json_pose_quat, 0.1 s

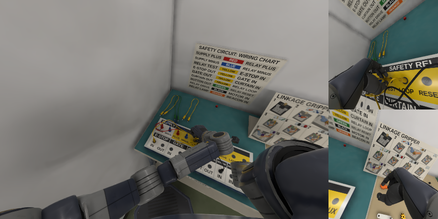R 156 -609 153, 18 18 -97, 70 -72 0, 13, tips 15 28 125, 15 66 126, 6 44 74, -10 40 66, -21 39 60. L 357 -252 78, 3 17 -99, -99 10 -1, 10, tips 15 -35 124, 25 -59 126, 6 -59 125, -10 -42 62, -22 -40 56. Base. Head -11 52. Camera 107 -19 707, 61 -12 -78, -19 -98 0
{"right": {"position": [0.156, -0.609, 0.153], "rotation": [0.051, -0.919, -0.372, -0.120], "gripper": 0.013, "thumb": [0.015, 0.028, 0.125], "index": [0.015, 0.066, 0.126], "middle": [0.006, 0.044, 0.074], "ring": [-0.010, 0.040, 0.066], "little": [-0.021, 0.039, 0.060]}, "left": {"position": [0.357, -0.252, 0.078], "rotation": [0.066, -0.668, 0.739, 0.054], "gripper": 0.010, "thumb": [0.015, -0.035, 0.124], "index": [0.025, -0.059, 0.126], "middle": [0.006, -0.059, 0.125], "ring": [-0.010, -0.042, 0.062], "little": [-0.022, -0.040, 0.056]}, "base": [0.000, 0.000, 0.000], "head": [-0.192, 0.899]}

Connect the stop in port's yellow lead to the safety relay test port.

{"right": {"position": [0.156, -0.608, 0.154], "rotation": [0.051, -0.919, -0.372, -0.121], "thumb": [0.015, 0.027, 0.125], "middle": [0.006, 0.044, 0.075]}, "left": {"position": [0.356, -0.252, 0.084], "rotation": [0.066, -0.669, 0.739, 0.053], "gripper": 0.024, "thumb": [0.015, -0.028, 0.124], "index": [0.024, -0.066, 0.125], "middle": [0.006, -0.066, 0.125], "ring": [-0.011, -0.043, 0.063], "little": [-0.022, -0.040, 0.057]}, "head": [-0.190, 0.898]}
